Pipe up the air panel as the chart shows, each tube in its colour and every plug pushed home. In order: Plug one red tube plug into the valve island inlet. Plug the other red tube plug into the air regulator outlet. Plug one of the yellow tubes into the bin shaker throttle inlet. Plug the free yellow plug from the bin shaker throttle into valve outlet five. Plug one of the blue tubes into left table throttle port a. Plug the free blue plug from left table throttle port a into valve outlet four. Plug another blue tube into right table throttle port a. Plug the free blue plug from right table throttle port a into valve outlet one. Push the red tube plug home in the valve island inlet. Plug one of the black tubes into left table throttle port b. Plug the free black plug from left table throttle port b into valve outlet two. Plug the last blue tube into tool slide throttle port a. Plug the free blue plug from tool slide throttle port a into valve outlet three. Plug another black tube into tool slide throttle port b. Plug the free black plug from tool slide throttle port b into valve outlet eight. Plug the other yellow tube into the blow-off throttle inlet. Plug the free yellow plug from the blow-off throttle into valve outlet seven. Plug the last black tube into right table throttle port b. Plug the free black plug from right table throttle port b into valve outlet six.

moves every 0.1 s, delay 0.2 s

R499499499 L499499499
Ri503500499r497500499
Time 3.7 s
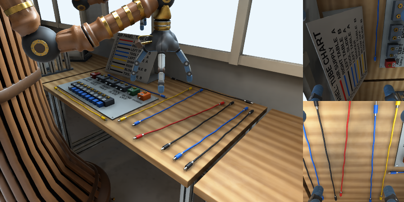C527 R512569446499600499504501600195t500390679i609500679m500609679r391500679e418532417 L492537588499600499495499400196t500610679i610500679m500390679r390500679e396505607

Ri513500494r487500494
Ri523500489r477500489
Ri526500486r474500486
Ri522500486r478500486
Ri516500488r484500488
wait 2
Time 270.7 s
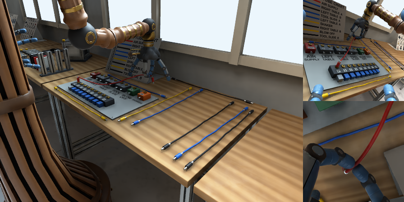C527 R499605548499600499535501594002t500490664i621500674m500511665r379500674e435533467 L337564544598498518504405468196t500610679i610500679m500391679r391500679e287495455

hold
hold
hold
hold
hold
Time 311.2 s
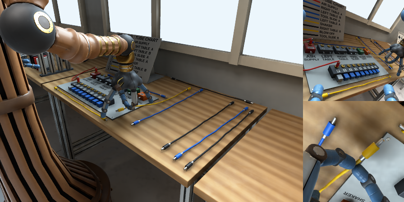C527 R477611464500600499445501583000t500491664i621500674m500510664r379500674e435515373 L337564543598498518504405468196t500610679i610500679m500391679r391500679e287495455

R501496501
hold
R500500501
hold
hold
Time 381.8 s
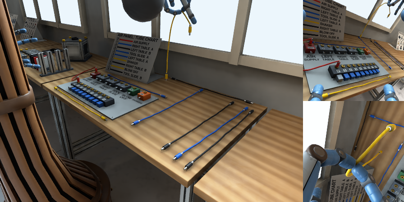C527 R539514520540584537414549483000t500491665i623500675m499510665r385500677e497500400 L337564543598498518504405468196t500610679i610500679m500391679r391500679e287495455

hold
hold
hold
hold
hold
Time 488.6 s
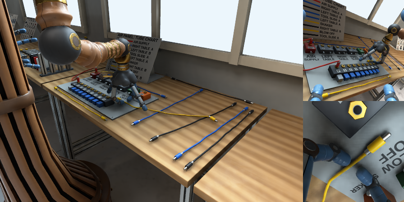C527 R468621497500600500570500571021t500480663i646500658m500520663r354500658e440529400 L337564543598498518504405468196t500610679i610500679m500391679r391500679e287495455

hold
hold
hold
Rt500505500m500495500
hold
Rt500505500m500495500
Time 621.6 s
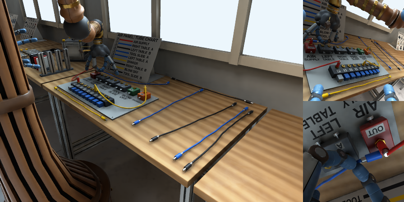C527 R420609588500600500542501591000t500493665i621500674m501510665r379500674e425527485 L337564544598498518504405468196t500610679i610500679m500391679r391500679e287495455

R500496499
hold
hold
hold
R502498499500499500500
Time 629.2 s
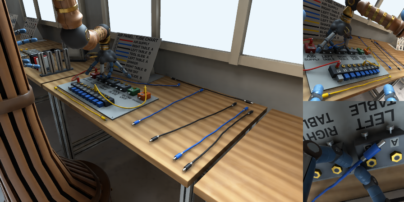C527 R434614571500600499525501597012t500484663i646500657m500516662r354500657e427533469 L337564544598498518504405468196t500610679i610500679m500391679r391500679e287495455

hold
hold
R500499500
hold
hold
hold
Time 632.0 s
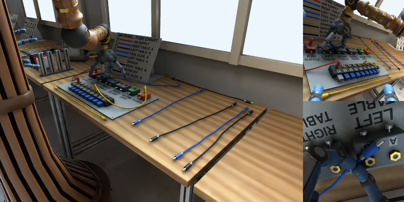C527 R434614572500600499525501597000t500492665i624500672m500510665r377500673e428533469 L337564544598498518504405468196t500610679i610500679m500391679r391500679e287495455

R501493499
R501491499
R500489499
R500487500500501500500
R499486502500504500500
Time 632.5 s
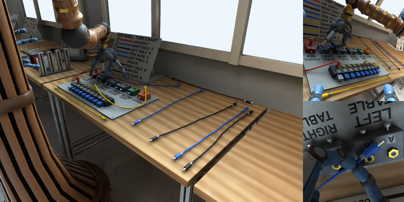C527 R434611572500600499525501597000t500492665i621500674m500510665r379500674e428533469 L337564544598498518504405468196t500610679i610500679m500391679r391500679e287495455

R498485503500505500500
R497483505500505500500
R497484505500505500500
R498487504500504500500
R499492502
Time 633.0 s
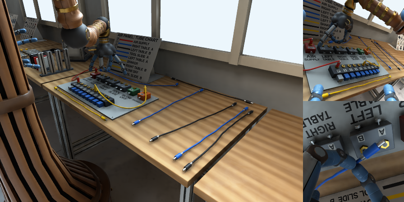C527 R433603573500600500531501595000t500492665i621500674m500510665r379500674e427533470 L337564544598498518504405468196t500610679i610500679m500391679r391500679e287495455

hold
hold
hold
hold
hold
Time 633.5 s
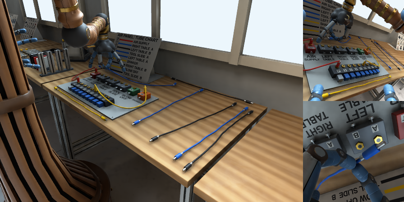C527 R432600575500600499535501594000t500492665i621500674m500510665r379500674e427532472 L337564544598498518504405468196t500610679i610500679m500391679r391500679e287495455

R498497496500497500500
R497495492500493500500
R496494486500489500500
R495495482500485500500
R493496481500484500500
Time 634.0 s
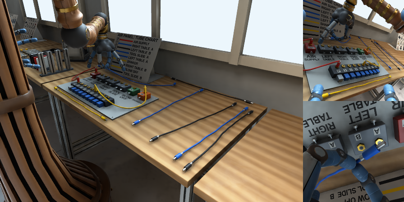C527 R431598573500600500528500596000t500492665i621500674m500510665r379500674e427533470 L337564544598498518504405468196t500610679i610500679m500391679r391500679e287495455

R493496481500484500500
R492498480500485500500
R492500479499485500500
R492501478499484500500
R492503476500485500500
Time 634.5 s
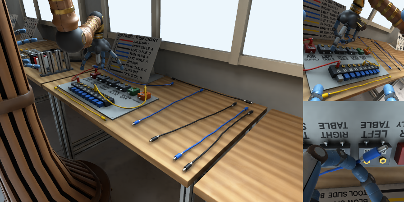C527 R427597563500600500498500600000t500492665i621500674m500510665r379500674e426535460 L337564544598498518504405468196t500610679i610500679m500391679r391500679e287495455

R491506474500485500500
R490508473499485500500
R490510473499485500500
R490511475500485501500
R491511480500486501500
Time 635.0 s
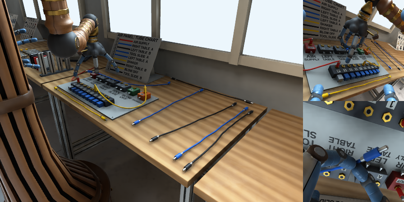C527 R422600550500600499469501595000t500492665i621500674m500510665r379500674e423537448 L337564543598498518504405468196t500610679i610500679m500391679r391500679e287495455

R493509485500488500500
R494508488500492500500
R495507490500496500500
R496507491500498500500
R497507492500498500500
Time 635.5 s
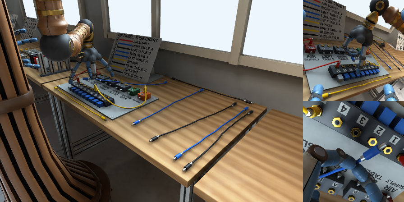C527 R417605540500600499450501586000t500492665i621500674m500510665r379500674e421537438 L337564543598498518504405468196t500610679i610500679m500391679r391500679e287495455

R497507493500497500500
R498507495
R499505498500498500500
R500503499
R500502500
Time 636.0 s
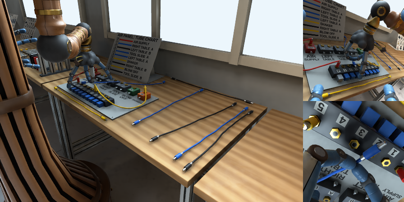C527 R416609537500600499446501584000t500492665i621500674m500510665r379500674e420537434 L337564543598498518504405468196t500610679i610500679m500391679r391500679e287495455

hold
hold
hold
hold
hold
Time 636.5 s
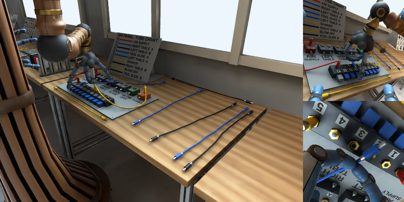C527 R415610537501600499445501584000t500492665i621500674m499510665r379500674e420537434 L337564543598498518504405468196t500610679i610500679m500391679r391500679e287495455

hold
hold
R501502499
R502504499
R502505500
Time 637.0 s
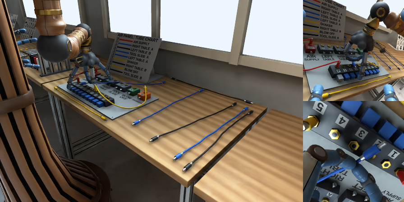C527 R415610537500600499445501584000t500492665i621500674m500510665r379500674e420537434 L337564543598498518504405468196t500610679i610500679m500391679r391500679e287495455

R502505500
hold
R501501499
hold
hold
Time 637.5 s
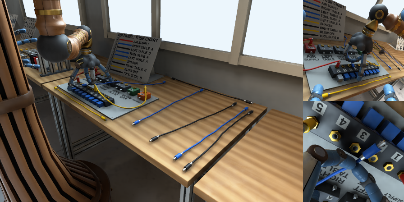C527 R416612537500600499445501584000t500492665i621500674m500510665r379500674e420537434 L337564543598498518504405468196t500610679i610500679m500391679r391500679e287495455

hold
hold
hold
hold
Rt500502496i506500497m501496495r494500497
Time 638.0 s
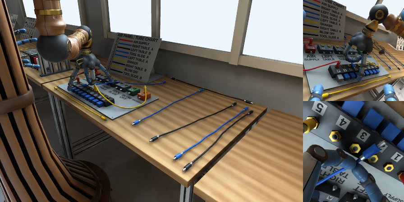C527 R416612537500600499445501584000t500492665i621500674m500510665r379500674e420537434 L337564543598498518504405468196t500610679i610500679m500391679r391500679e287495455

R501499500t500495498i515500491m501503497r486500492
Rt500490498i521500486m500508498r479500486
Rt500489500i519500487m500510500r481500487
Rt500493500m500507501
Ri506500495r494500495
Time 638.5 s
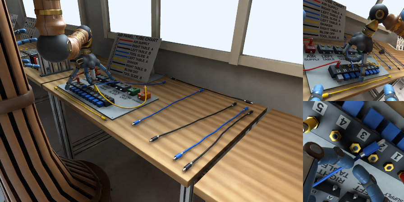C527 R416612537500600499445501584008t500486663i637500665m500513662r363500665e420537434 L337564543598498518504405468196t500610679i610500679m500391679r391500679e287495455

hold
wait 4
R501499500
hold
hold
hold
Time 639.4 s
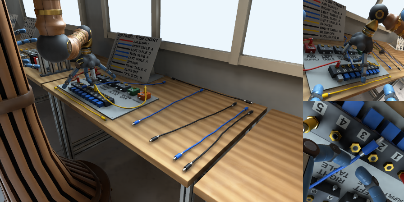C527 R416612537500600499445501584018t500481663i646500657m500518663r354500657e420537434 L337564543598498518504405468196t500610679i610500679m500391679r391500679e287495455

hold
hold
R501501500
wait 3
R503497501
R506495503500501500500
R509493505500502500500
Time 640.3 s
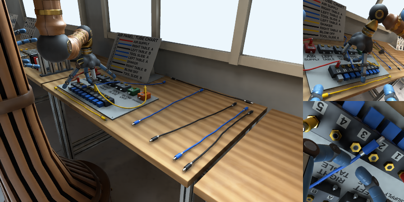C527 R416612537500600499445501584018t500481663i646500657m500518663r354500657e420537434 L337564543598498518504405468196t500610679i610500679m500391679r391500679e287495455

R511493507500502500500
R512495507500502500500
R512498506500502500500
R512499507500503500500
R513500508500503500500
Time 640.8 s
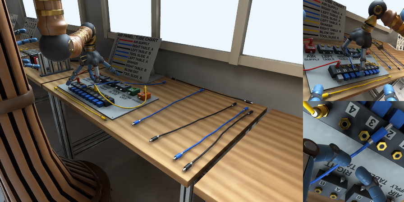C527 R421609541500600499448501585018t500481663i646500657m500518663r354500657e421537437 L337564543598498518504405468196t500610679i610500679m500391679r391500679e287495455

R514500508500503500500
R513500507500503500500
R511499505500503500500
R508499504
R505500502
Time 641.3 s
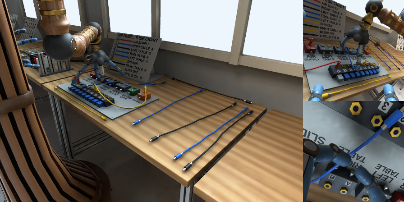C527 R428609545500600499453501588018t500481663i646500657m500518663r354500657e422537441 L337564543598498518504405468196t500610679i610500679m500391679r391500679e287495455

R502500500
hold
hold
R501502498500502500500
R503503496500504500500
R504505494500506500500
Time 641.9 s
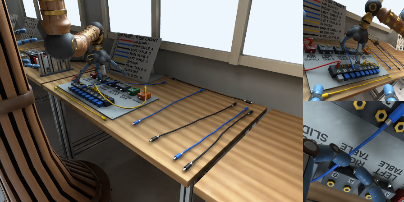C527 R430608546500600499454501589018t500481663i646500657m500518663r354500657e422537442 L337564543598498518504405468196t500610679i610500679m500391679r391500679e287495455

R504506494500507500500
R503506496500506500500
R502506498500505500500
R501506499
R501506499
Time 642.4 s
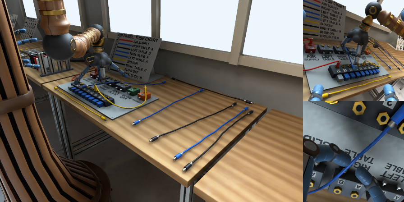C527 R431611543500600499464501593018t500481663i646500657m500518663r354500657e422537441 L337564543598498518504405468196t500610679i610500679m500391679r391500679e287495455

R501504500
R500502500
R500501500
hold
hold
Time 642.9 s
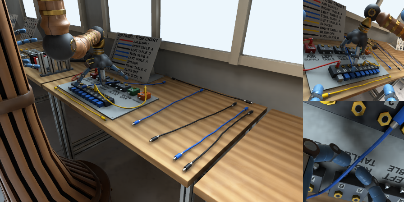C527 R431614543500600499465501594018t500481663i646500657m500518663r354500657e422537441 L337564543598498518504405468196t500610679i610500679m500391679r391500679e287495455

hold
hold
R501501500
hold
R501501500
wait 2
R500500499
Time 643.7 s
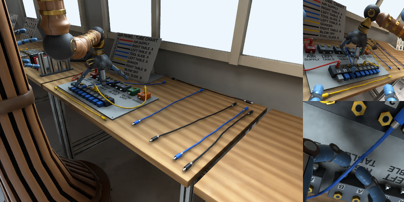C527 R431614543500600499465501594018t500481663i646500657m500518663r354500657e422537441 L337564543598498518504405468196t500610679i610500679m500391679r391500679e287495455

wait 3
Rt500505500m500495500
hold
Rm500495500
Rt500505500m500495499
Rm500495500
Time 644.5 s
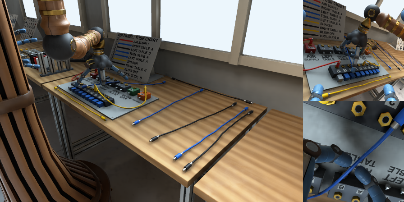C527 R431615543500600499465501594011t500484663i646500657m500516663r354500657e422537441 L337564543598498518504405468196t500610679i610500679m500391679r391500679e287495455

Rt500505500m500495500
Rt500505500m500495500
Rt500505500m500494500
Rt500505500m500493501
Rt500502498m500497497
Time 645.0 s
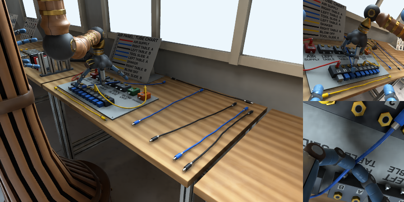C527 R431615543500600499465501594000t500490663i646500657m500510664r354500657e422537441 L337564543598498518504405468196t500610679i610500679m500391679r391500679e287495455

Rt500505496i497500502m500493494r503500502
Rt500507494i493500506m500491493r507500506
Ri492500506r508500506
Ri492500506r508500506
Ri492500506r508500506
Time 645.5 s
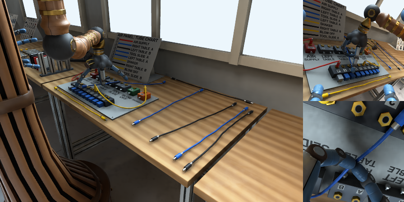C527 R431615543500600499465501594000t500491665i643500660m500509665r357500660e422537441 L337564543598498518504405468196t500610679i610500679m500391679r391500679e287495455

Ri492500505r508500505
R501499500i492500505r508500505
R501497500i492500505r508500505
R500495500i493500504r506500504
R499493500t500506495i494500504r505500503
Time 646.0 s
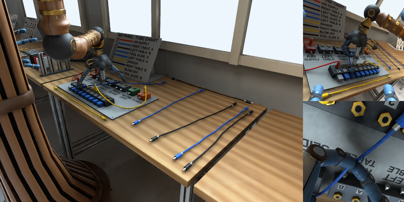C527 R431614543500600499465501594000t500491665i633500667m500509666r369500668e422537441 L337564543598498518504405468196t500610679i610500679m500391679r391500679e287495455

R499491499t500505496m500493495r502500502
R499490499i501500500r498500499
R498490499i503500498r496500498
R498490500i504500498r496500497
R498488500
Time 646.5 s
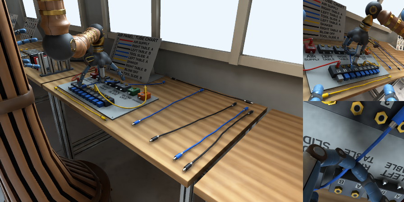C527 R431610543500600499465501594000t500491665i626500672m500509666r374500672e422537440 L337564543598498518504405468196t500610679i610500679m500391679r391500679e287495455

R498487500t500506496i502500499
R497485500500501500500
R497483500m500492495
R497481500500501500500r500500501
R497480500500502500500i499500501r501500501
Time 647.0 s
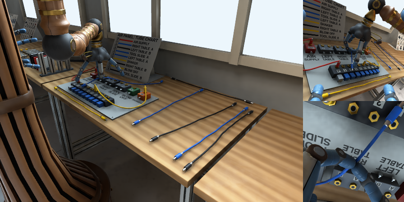C527 R429603543500600499466501594000t500491665i630500669m500509666r370500669e422537440 L337564543598498518504405468196t500610679i610500679m500391679r391500679e287495455

R497480501t500506495
R498480502500501501500i498500501m500492494r502500501
R498482502500501501500i497500502m500491494r502500501
R499485501499502500500i497500502r503500502
R500488502499503500500i497500502r503500502
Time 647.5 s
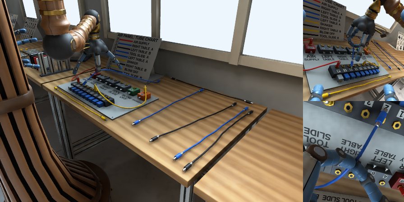C527 R427593544500600500468500595000t500491666i629500670m500509666r371500670e422537441 L337564543598498518504405468196t500610679i610500679m500391679r391500679e287495455

R501491503500505500500r503500502
R502492506500508500500i498500501m500491493r503500501
R503493508500510500500i498500501r503500501
R505494511500510500500t500507494i497500501r503500501
R506496514500510500500i497500501
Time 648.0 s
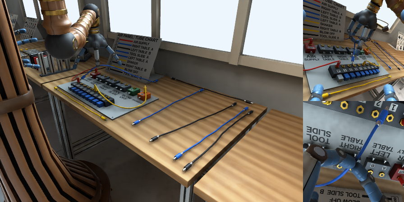C527 R427586546500600499476501597000t500491666i626500672m500508666r375500673e423537445 L337564543598498518504405468196t500610679i610500679m500391679r391500679e287495455

R507496517500511500500r501500501
R509496520500511500500i499500501r501500501
R510497522500510501500
R510498523500510501500i499500501
R509498520501509500500
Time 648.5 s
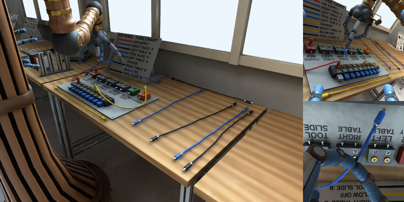C527 R430584554500600499496501600000t500491666i622500674m500508666r378500674e425536454 L337564543598498518504405468196t500610679i610500679m500391679r391500679e287495455

R507498515501507500500
R505499509501504500500
hold
hold
hold
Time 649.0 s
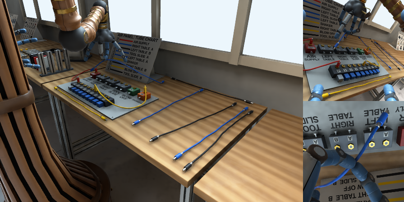C527 R434583564499600499511501599000t500491666i621500675m500508666r379500674e427535463 L337564544598498518504405468196t500610679i610500679m500391679r391500679e287495455

hold
R500499499500501500500
R500499498
hold
hold
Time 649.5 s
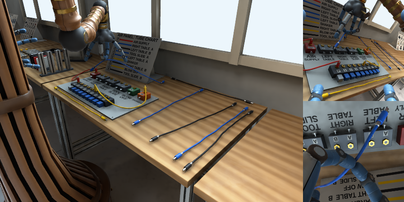C527 R434583564500600500512501599000t500491666i621500675m500508666r379500674e427535463 L337564544598498518504405468196t500610679i610500679m500391679r391500679e287495455

hold
hold
hold
hold
hold
